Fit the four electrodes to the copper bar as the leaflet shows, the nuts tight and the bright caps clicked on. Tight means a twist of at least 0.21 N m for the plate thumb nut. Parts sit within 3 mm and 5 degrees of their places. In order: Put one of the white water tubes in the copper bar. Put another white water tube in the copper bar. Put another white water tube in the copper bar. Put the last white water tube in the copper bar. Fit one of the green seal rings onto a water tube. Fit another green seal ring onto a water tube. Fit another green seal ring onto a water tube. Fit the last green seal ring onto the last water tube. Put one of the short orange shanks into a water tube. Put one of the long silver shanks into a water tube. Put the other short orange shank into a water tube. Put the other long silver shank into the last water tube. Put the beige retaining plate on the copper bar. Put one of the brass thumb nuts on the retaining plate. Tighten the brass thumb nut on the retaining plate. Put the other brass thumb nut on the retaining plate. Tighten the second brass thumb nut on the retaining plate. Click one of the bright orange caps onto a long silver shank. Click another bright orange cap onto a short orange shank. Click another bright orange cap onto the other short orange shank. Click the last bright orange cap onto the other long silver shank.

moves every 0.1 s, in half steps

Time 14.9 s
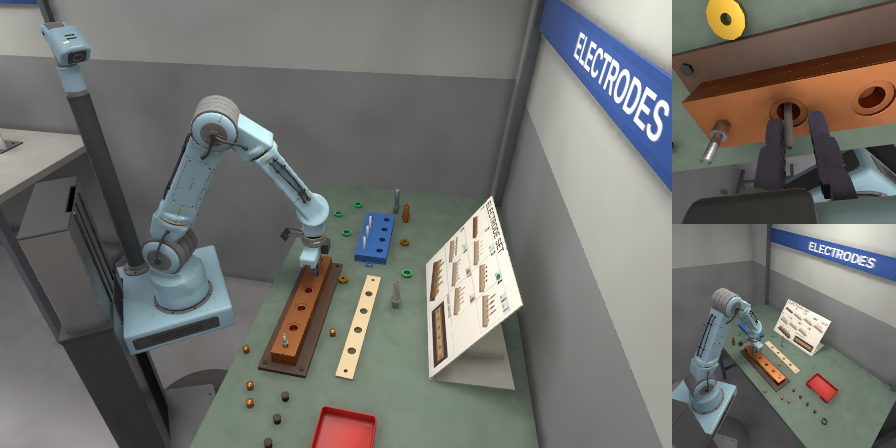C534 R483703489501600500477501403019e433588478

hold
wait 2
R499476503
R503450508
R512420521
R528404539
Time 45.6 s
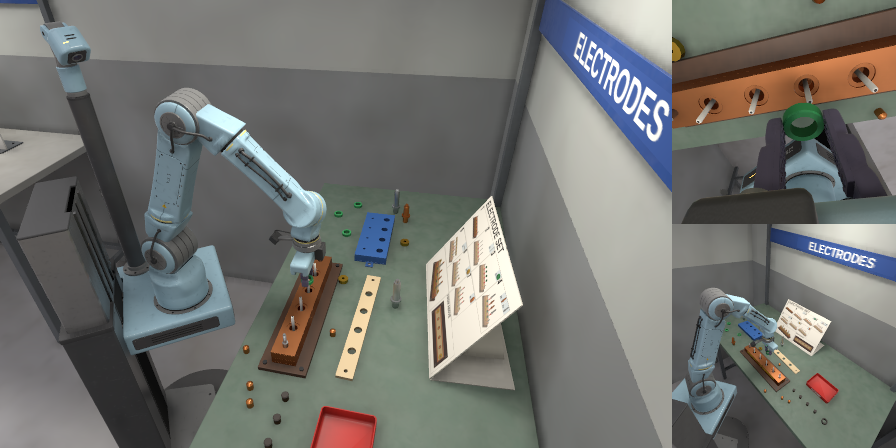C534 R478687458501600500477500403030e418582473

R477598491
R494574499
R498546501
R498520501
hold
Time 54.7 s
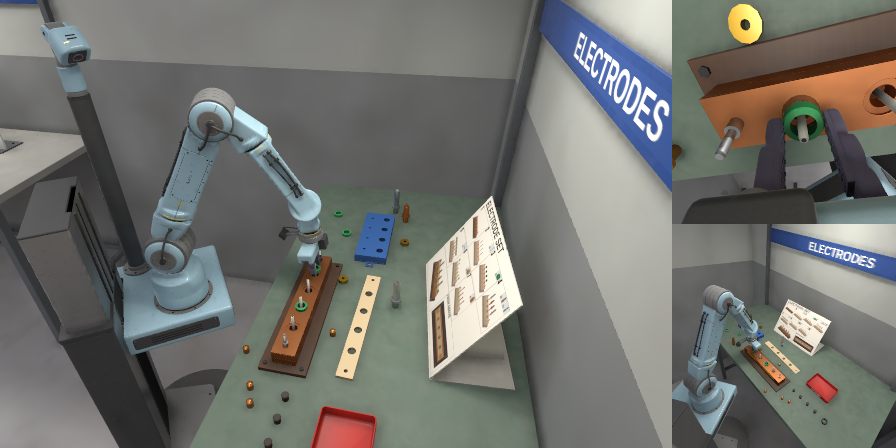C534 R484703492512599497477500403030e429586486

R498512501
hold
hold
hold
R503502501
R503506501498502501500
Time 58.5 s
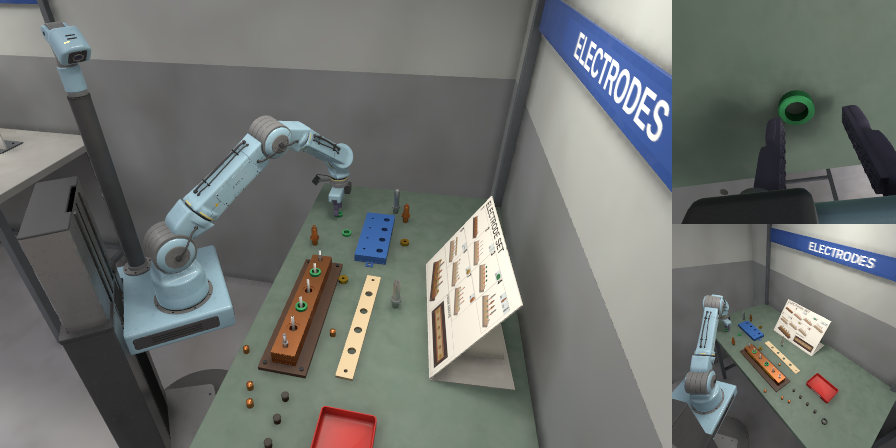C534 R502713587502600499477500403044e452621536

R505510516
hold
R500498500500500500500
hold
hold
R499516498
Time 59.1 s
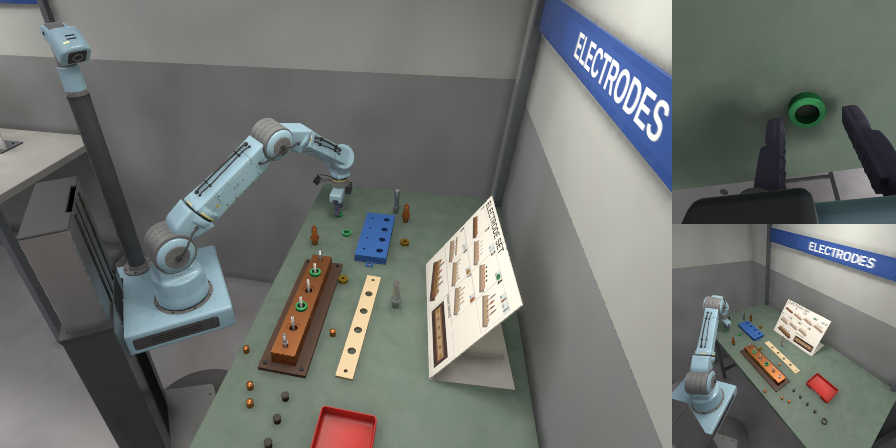C534 R503714589501600500477500403044e453623537

R498528497500500500460
R498522494500500500460
R499508496500500500460
R498502497500500500463
hold
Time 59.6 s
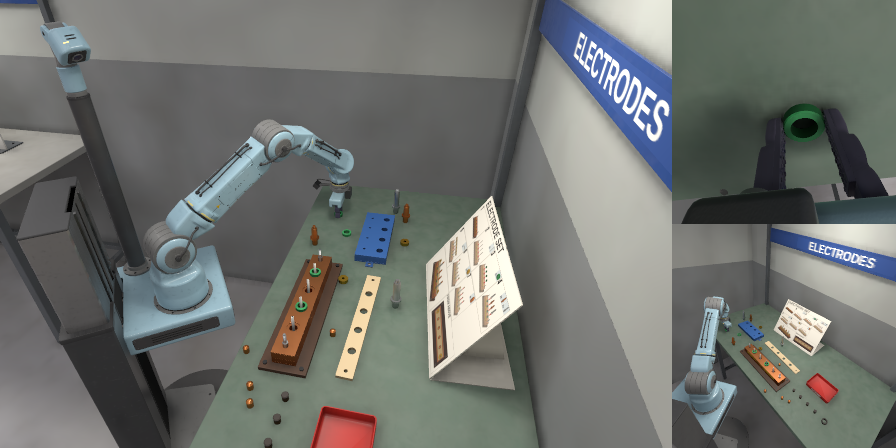C534 R502718588501600500477500403030e454624537

R500500500
hold
hold
hold
R497484485
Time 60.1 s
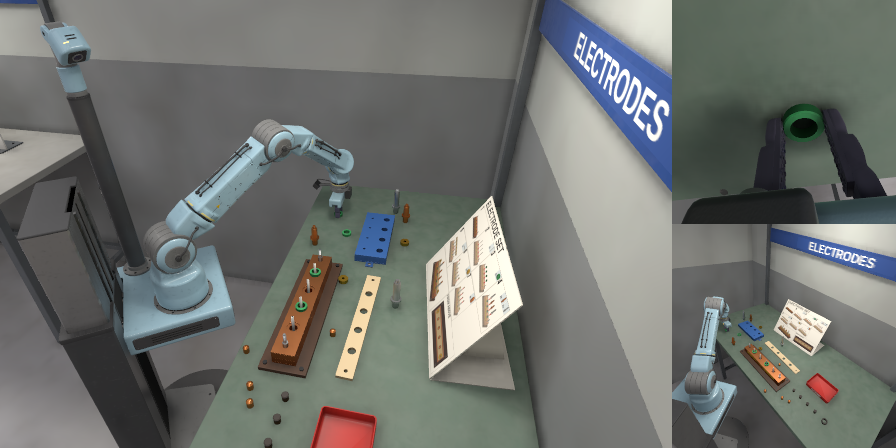C534 R502718587501600500477500403030e454624537

R494466466
R487448432
R481440402
R477436386e470418414
R476436379
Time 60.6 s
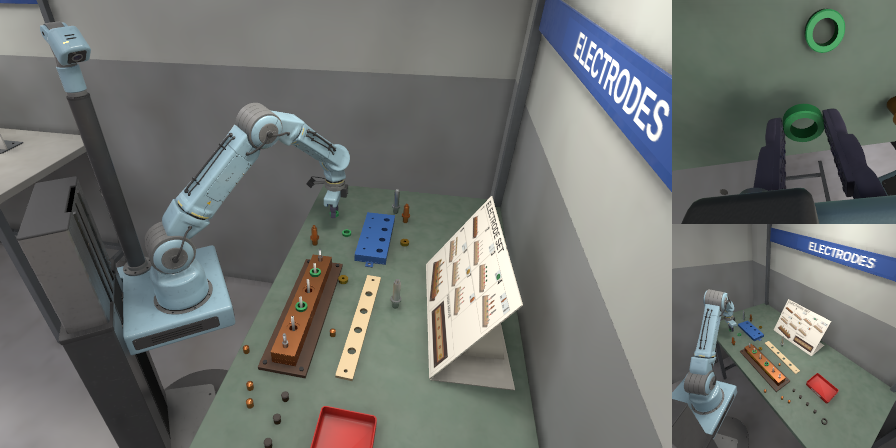C534 R498703564501600500477501403030e448607522

R475440378
R474444381
R476446379
R475448375
R476452372
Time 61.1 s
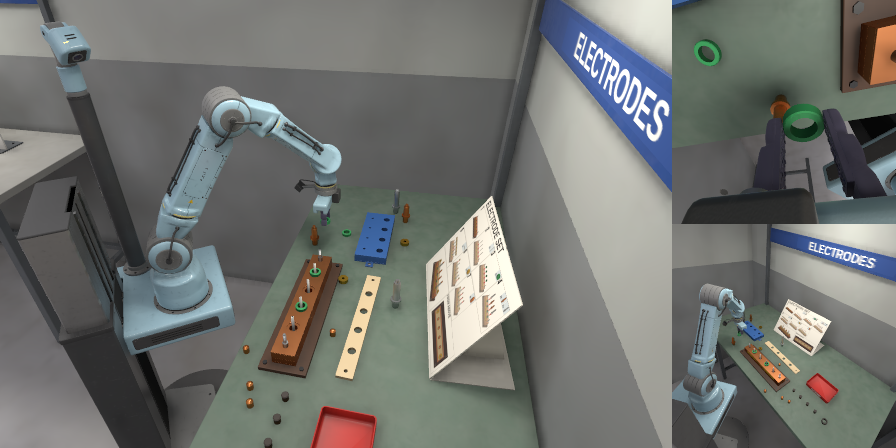C534 R491689533501600500477501403030e434589500

R475458375
R476462372
R475468371
R475482371
R474498369
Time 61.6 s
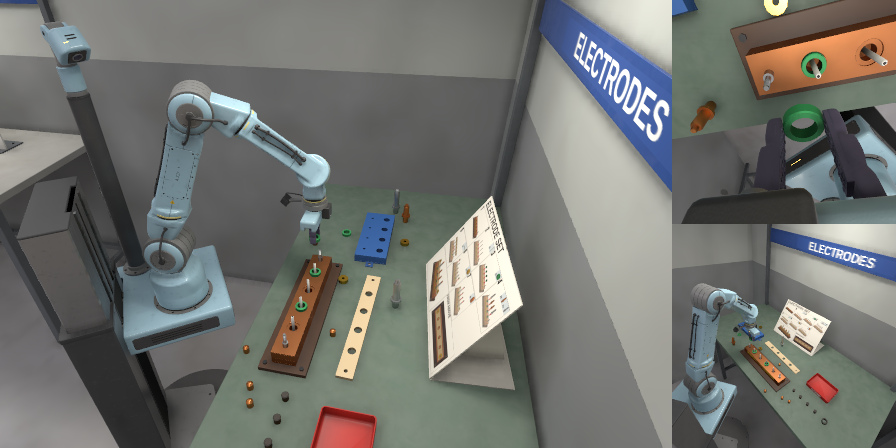C534 R484680498501600500477500403030e418581486

R476528377
R481560398
R488586434
R492600467
R499582491
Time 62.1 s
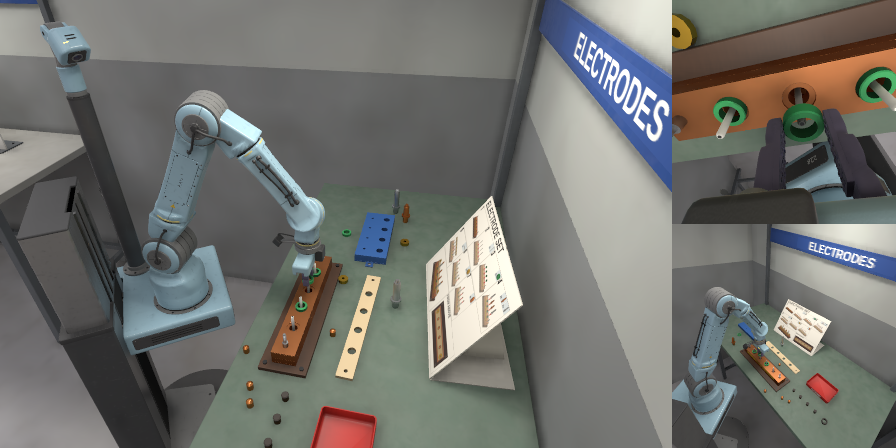C534 R479700474500600500477500403030e426585478

R500548500
R498522501
hold
hold
hold
R501502502499500498500
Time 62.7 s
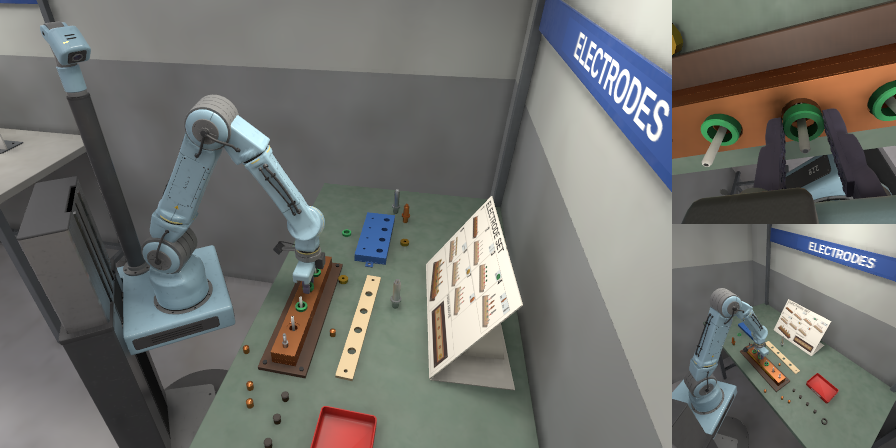C534 R479704474501600500477500403030e431587478

R501506502499498498500
R500510500499498498500
R502510499
R500506500
hold
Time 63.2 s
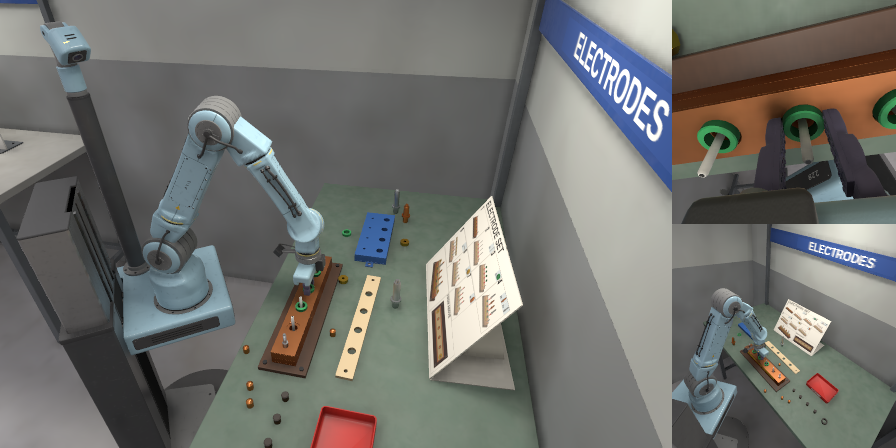C534 R480706475502600499478499402030e432588478

hold
R501500502500500500514
hold
R499500503
hold
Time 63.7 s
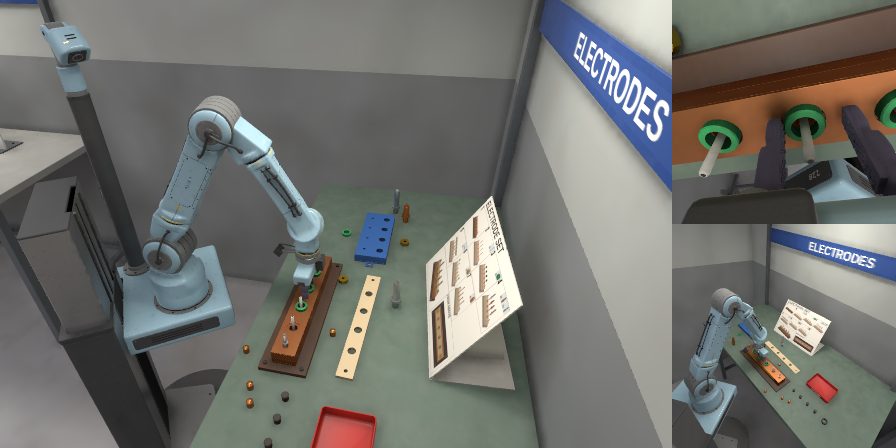C534 R480706475502600499478499402044e432588478

hold
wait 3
R501478502
R503450505
R505418516
R510402534
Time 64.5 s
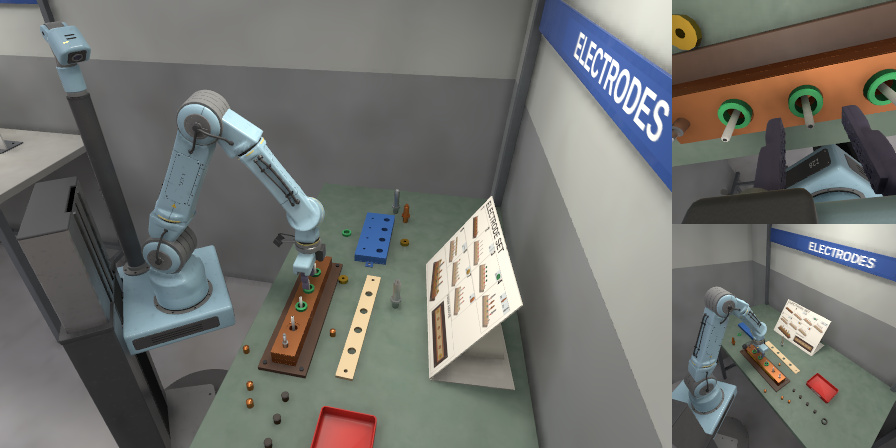C534 R480698476502600499478499403044e424584480

R524424573e465486520
R539464606
R546502621501500502500
R544522624
R543536623
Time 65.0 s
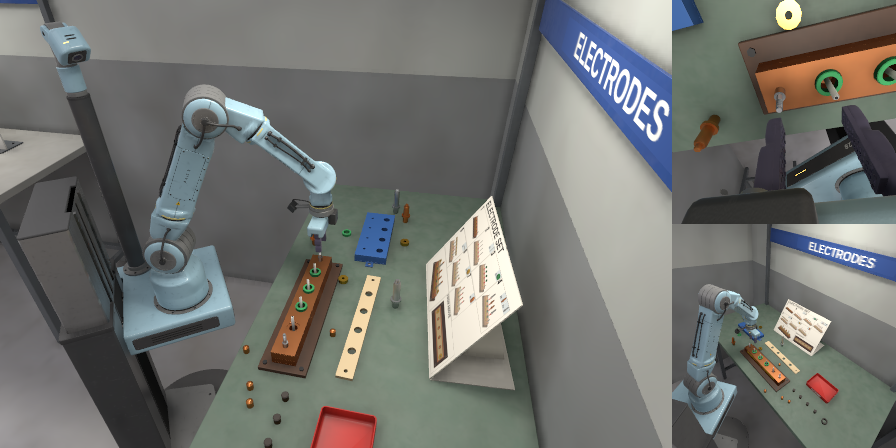C534 R489686500502600499478499403044e427585488

R543544620
R542548618
R542552618
R543558616501502502500
R539560611
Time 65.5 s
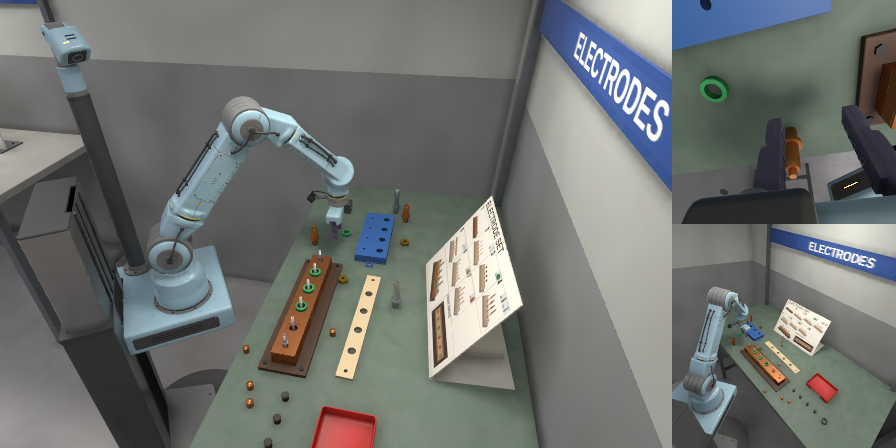C534 R501701536501600499477499403044e446599506

R537558603
R533554591
R526544564
R515530538
R506512513
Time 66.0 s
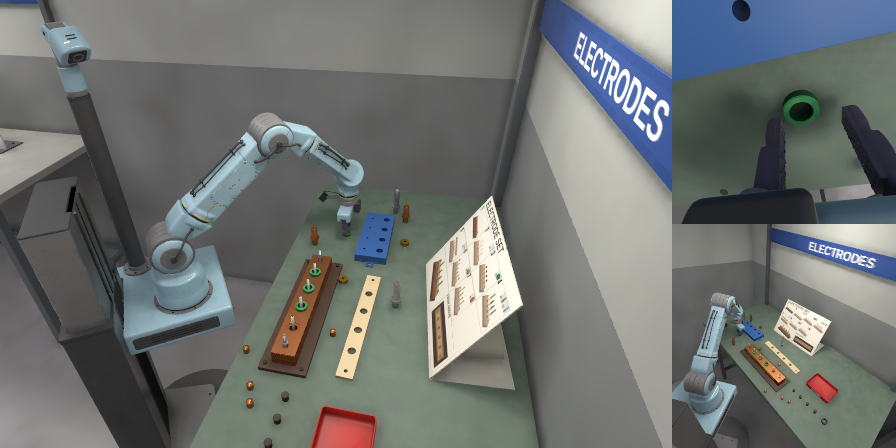C534 R509713557500600499477499403044e455613520

R502502503
hold
hold
R499516498
R499528496500500500460
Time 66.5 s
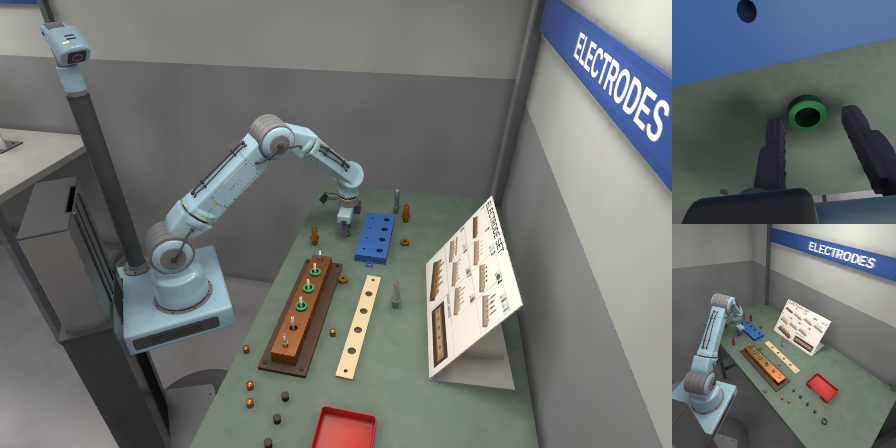C534 R509716558501600500477500403043e456614521

R498522494500500500460
R498506494500500500460
hold
hold
hold
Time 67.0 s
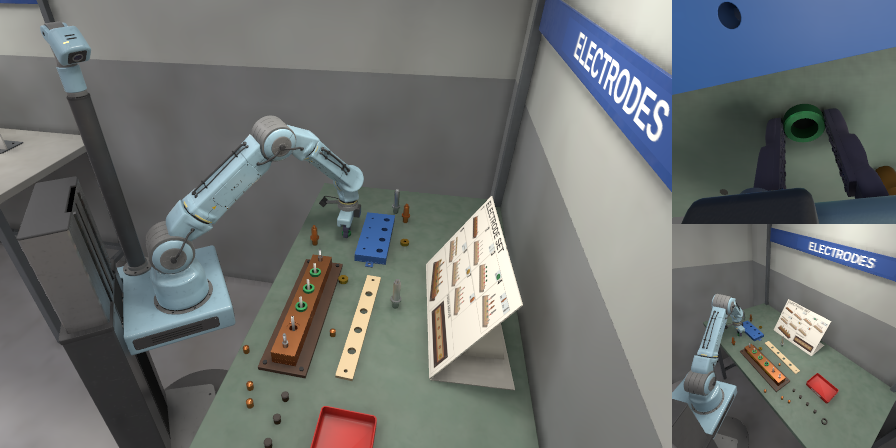C534 R509718557501600499477500403030e457615521

R496482491
R492462474
R481444443
R473438412
R467436395500500500500
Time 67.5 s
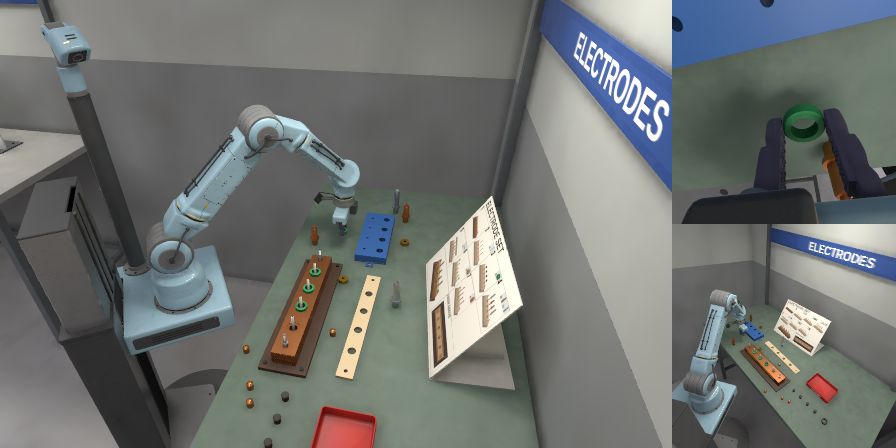C534 R504705542501600500477500403030e451605512

R463438390
R464444387
R464448387
R463450386e442454433
R463452386
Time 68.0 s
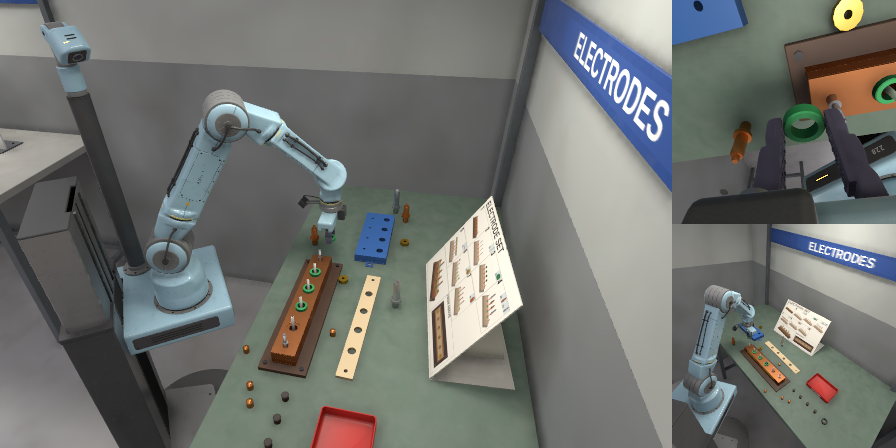C534 R494690511501600500477500403030e435589493

R463456383
R462460384
R461464382
R462470381
R460474378
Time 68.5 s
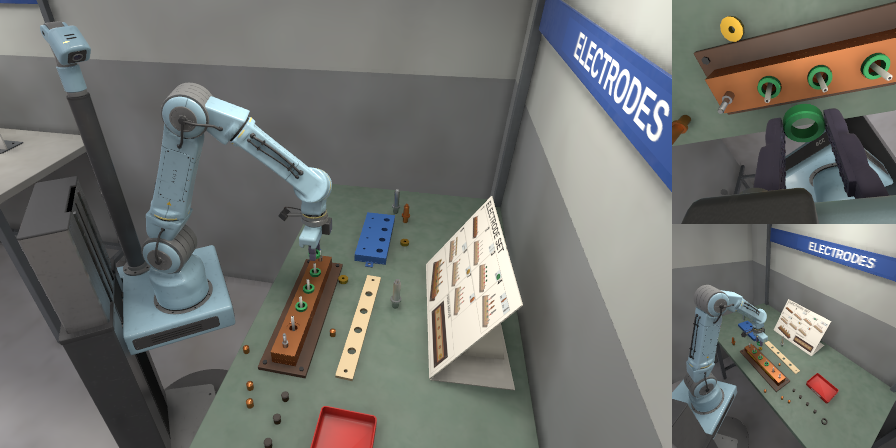C534 R485681481501600500477500403030e418581481

R461482379
R462494377
R462510377
R465540392
R470568407
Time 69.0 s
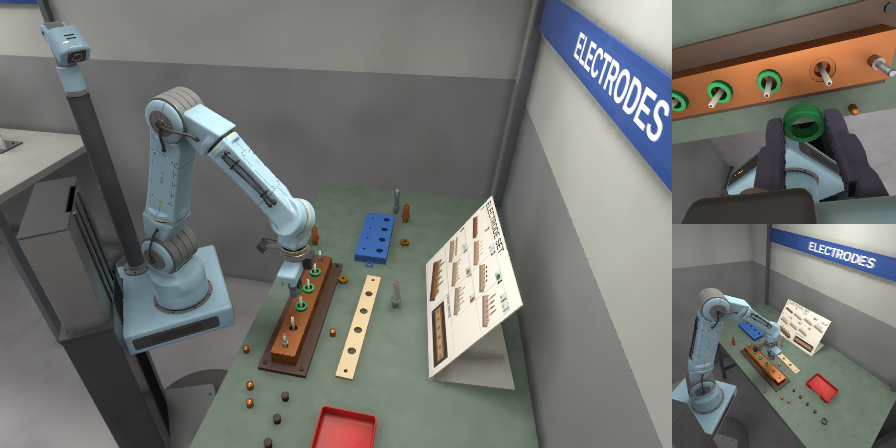C534 R473685446500600500477500403030e414581472

R482590440
R492598474
R498578494
R500546500
R499520503
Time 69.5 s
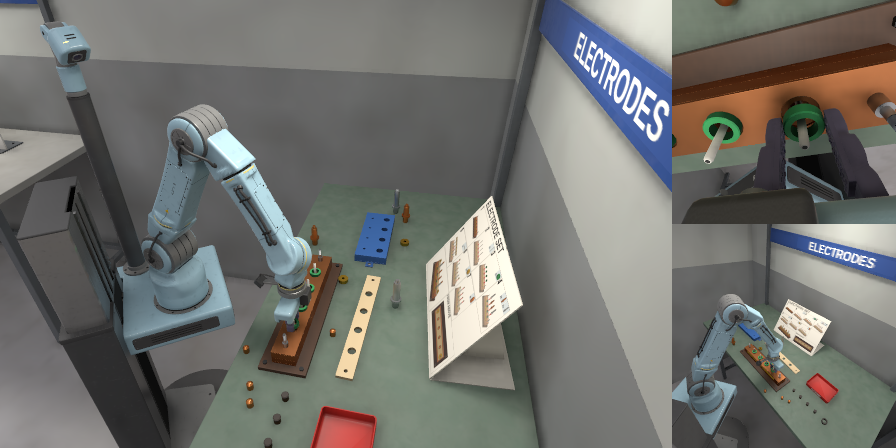C534 R471704440500600499477499403030e427587463

R501506502
hold
hold
R502502499
R502506499502500499500
R500510500
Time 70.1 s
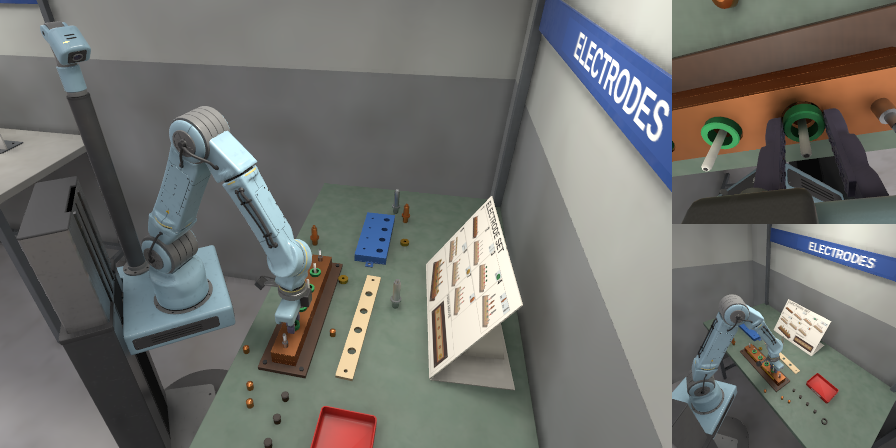C534 R471705440501600499477500403030e428588463

R500510500
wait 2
R500500500
hold
R500500500500500500513
R501500502
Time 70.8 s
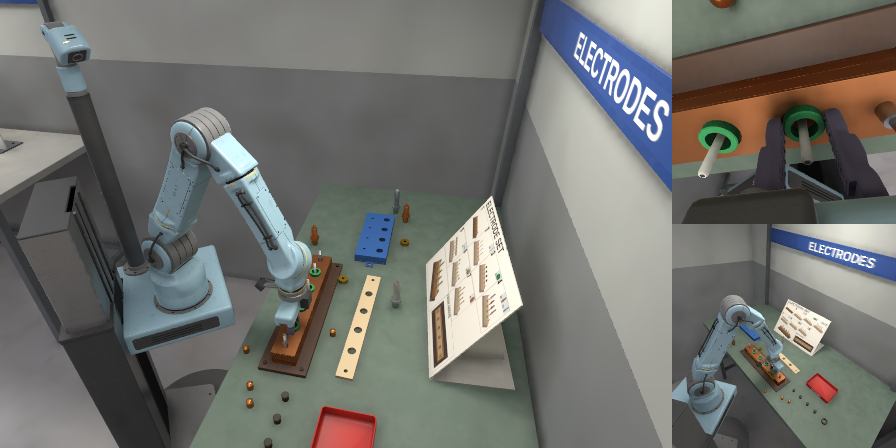C534 R471706440501600500477500403033e429588462

R502500503
hold
hold
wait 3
R499478503
R501452504
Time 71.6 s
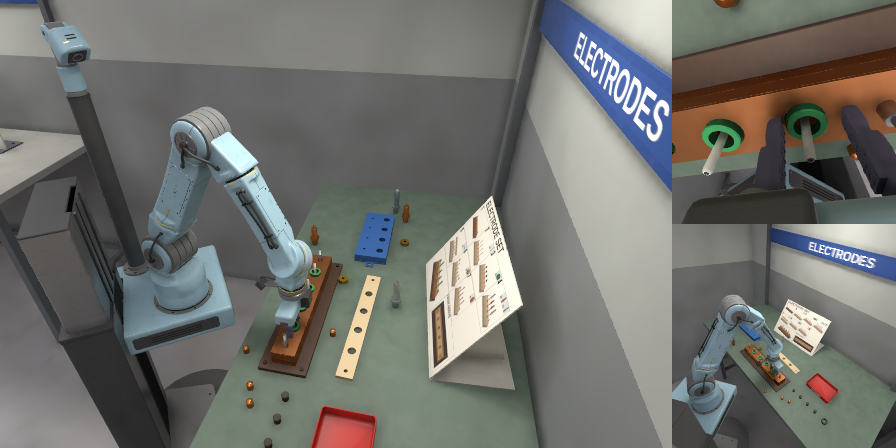C534 R472704441501600500477500403044e427588463

R508422516501498497500
R520406530499496496500
R540416560497494492500
R557446587499492491488
R569468601499492491500
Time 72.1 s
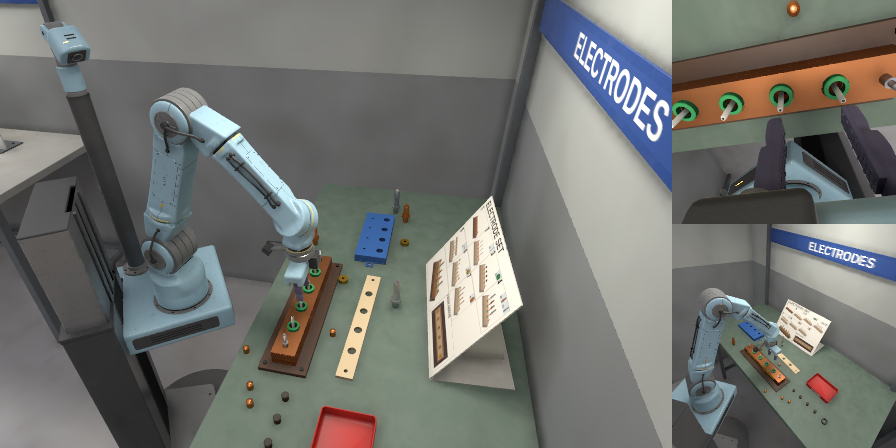C534 R480684454506600499481500402041e416581473

R568482604498492489500
R569492605498492489500e527508523
R571496604499492491500
R572500609499492491500
R570504610499492491500
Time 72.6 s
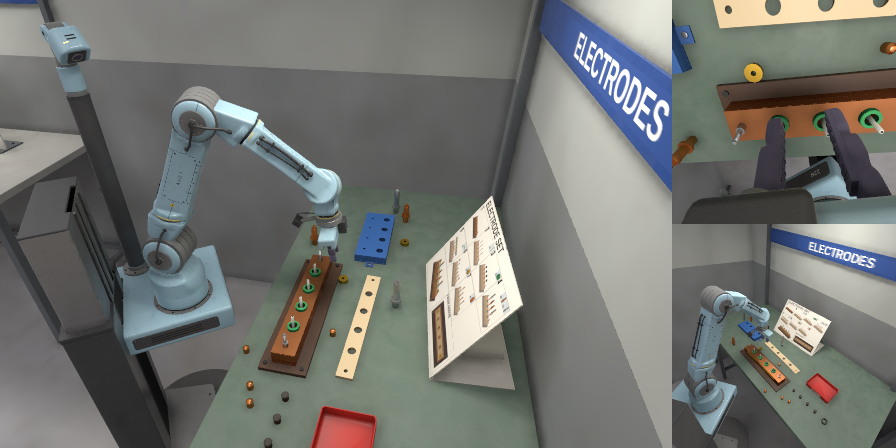C534 R499681483515599498489500401032e425584481

R569508605501494490500
R571510604501494490500
R570512607499492491500
R569514605499492491500
R569516605501494490500
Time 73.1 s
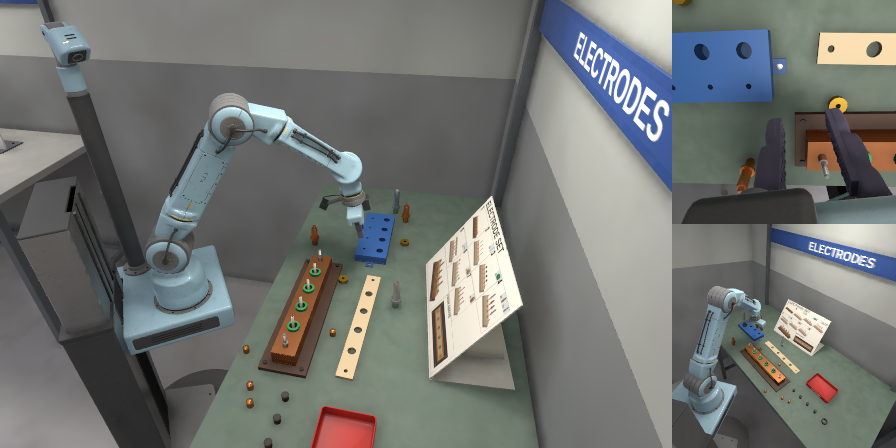C534 R519684513524597498496499400032e439592494

R568516604501494490500
R569518605501492490500
R571520604501492490500
R572520606501492490500
R569520605501494490500
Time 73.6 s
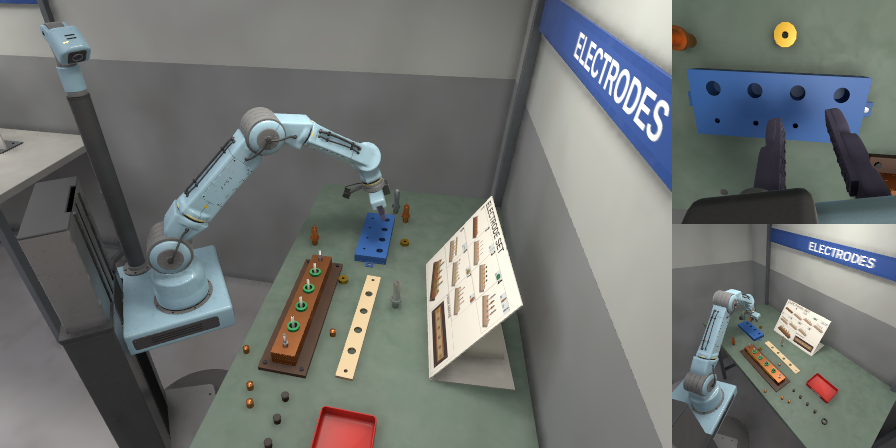C534 R538689542532595501503500400032e454607510

R570522602501494490500
R569524601501492490500
R561524589501492490500
R554522579501494490500
R543518558501494490500
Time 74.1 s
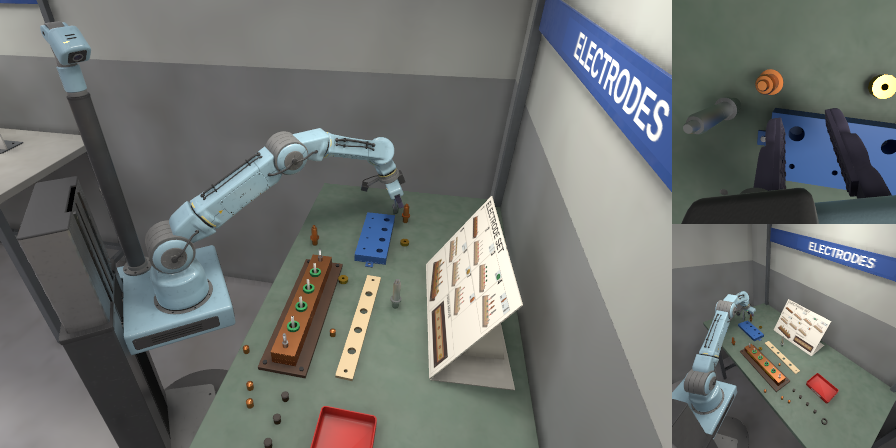C534 R555694568540592503509499400032e465631527

R529516541500494493500
R517506518
hold
hold
hold
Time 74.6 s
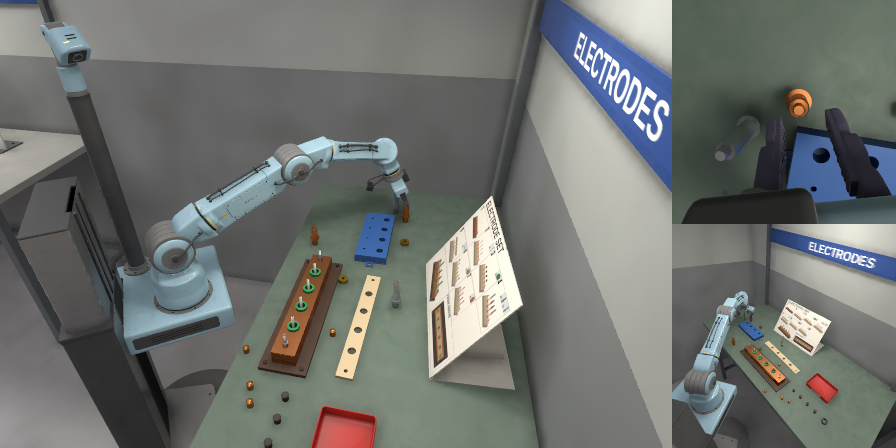C534 R559697574542590504511499401032e467640531

R500500500
hold
R503518501
R508540502
R514554500
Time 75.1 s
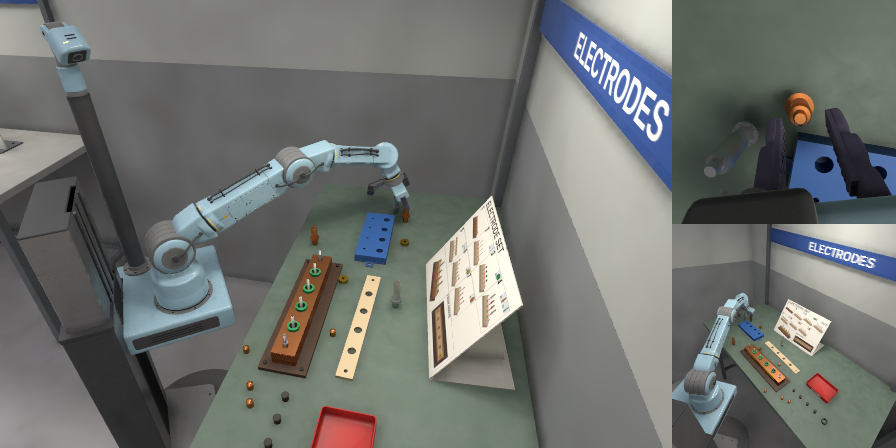C534 R560702574542590504512499401032e468642532

R513554498502500499468
R509538496
R504516495
hold
hold
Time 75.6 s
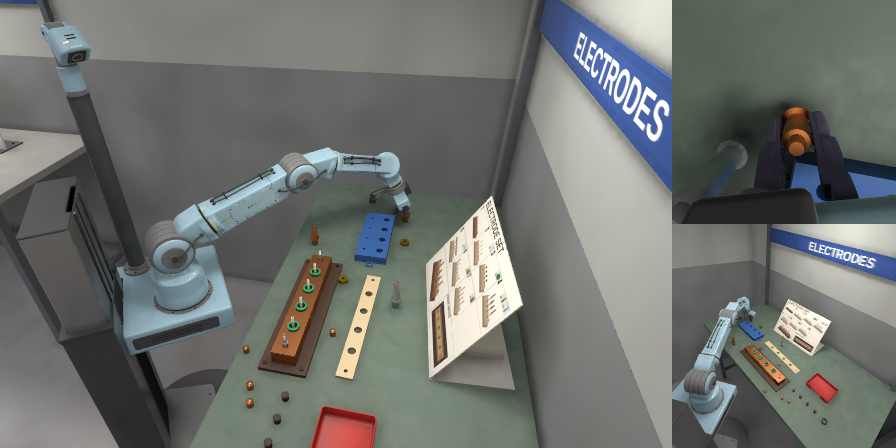C534 R562709574543590505512500401019e470647532

R498480497500504500500
R493456490500508500500
R479434471499516498500
R463428450500526500500e466402477
R448434436500530500500e457394471
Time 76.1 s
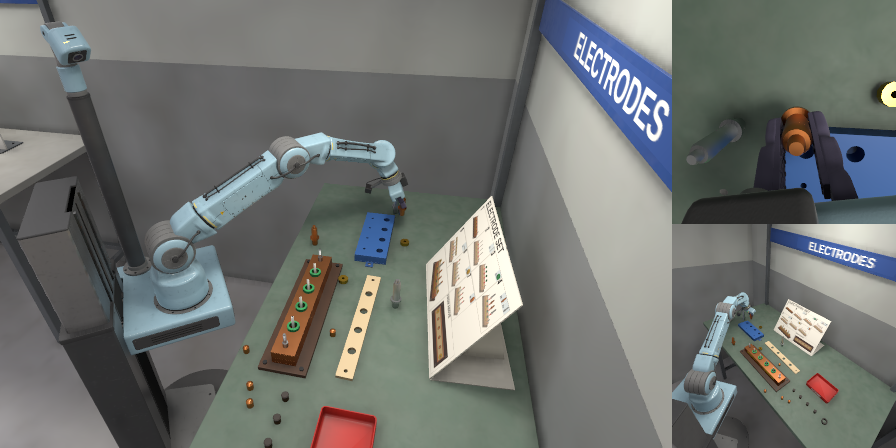C534 R556695566544590499496500400019e465633529

R441446421498532501500
R432456411498534501500
R425464404500534500500
R417470396500536500500
R416474395499538503500
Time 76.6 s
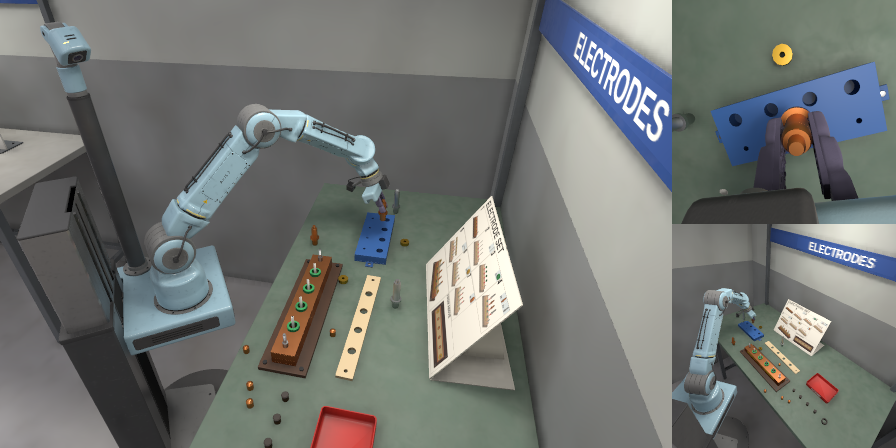C534 R538685543542590486468501405019e448606520

R419480395499538503500
R418486394498536501500
R414488391498536501500
R416490395500536500500
R415494393500538500500
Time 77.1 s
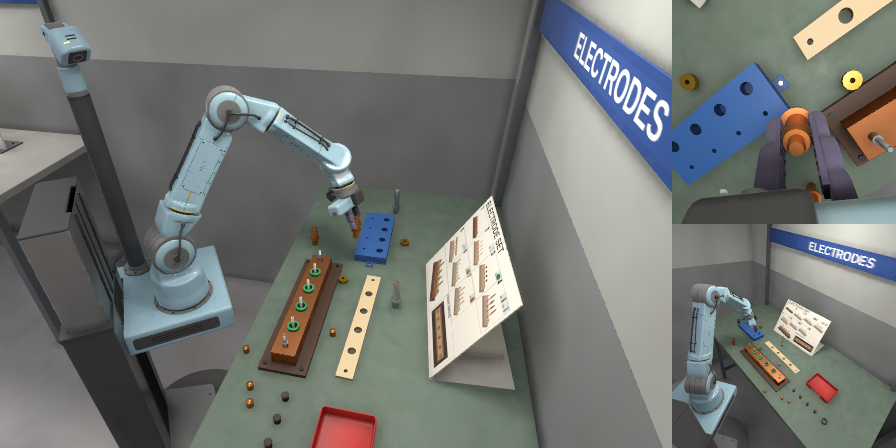C534 R513682511534590473435501424019e431591512

R414496394498538501500
R415498393499538503500
R415500393499538503500
R417502396500540500500
R423504405500540500500
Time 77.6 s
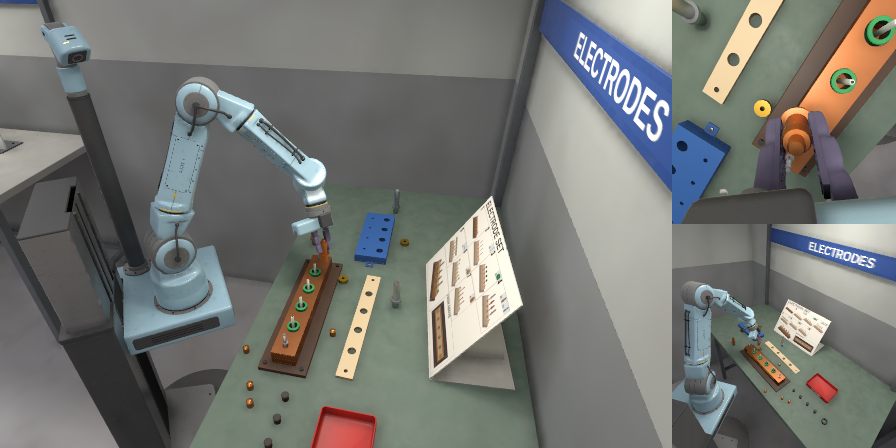C534 R490682482521591463412501452019e418583502

R433506417498536501500
R454506441498530501500
R474506467498522501500
R488502486500512500500
R497500495500504500500
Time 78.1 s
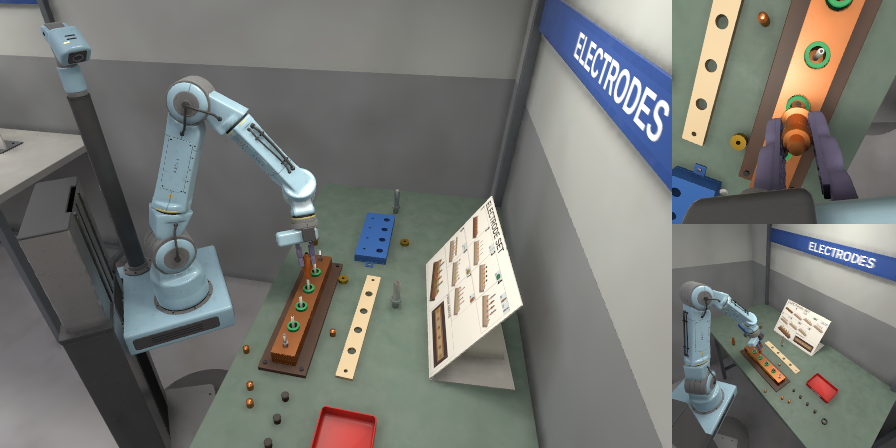C534 R481683471513591460404501471019e415581499

hold
hold
R499508503
R498518504500498500500
R499522503
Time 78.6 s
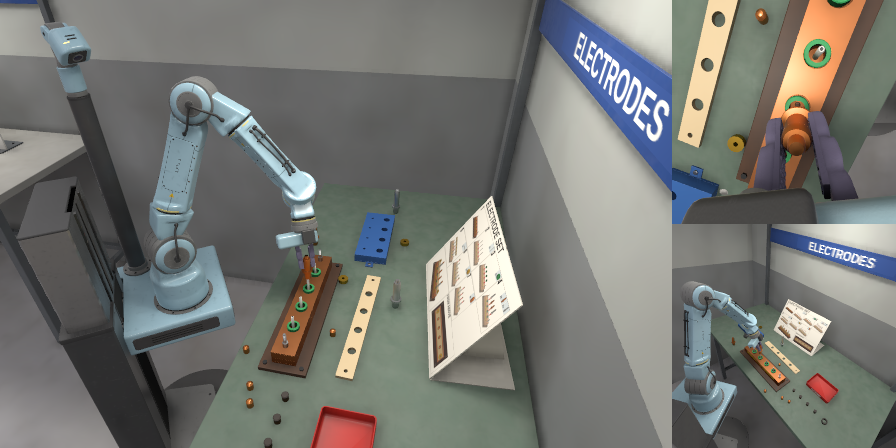C534 R481686471513590459404501471019e416582500

R500522500
R500528500
R500532500
R499534498
R499534498
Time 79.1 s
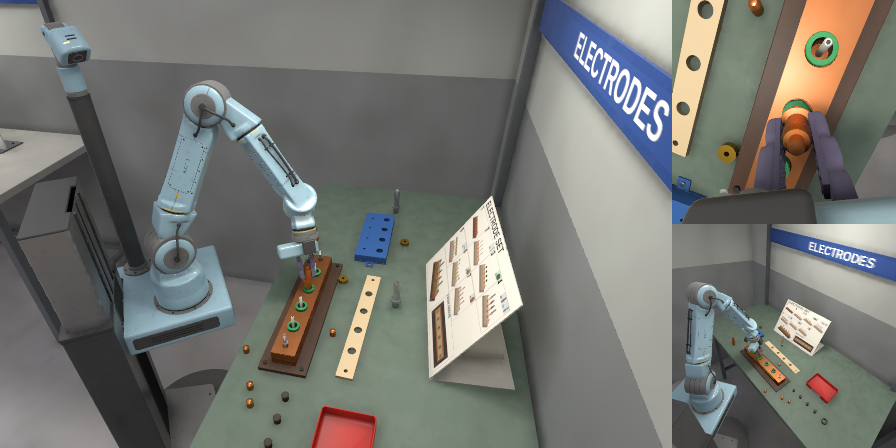C534 R481695471513590459404501471019e423585503

R500530500
R500526500e523510506
R500518500e518508502
R500512500e512506504
R501506502e504504502
